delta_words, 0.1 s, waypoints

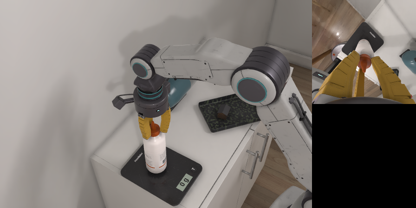R -45 759 631, 0 100 0, -39 0 92, 34. Camera 1768, -4 72 69, 100 5 0

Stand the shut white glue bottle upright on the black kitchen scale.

R down 6 tipaway 0 close 30
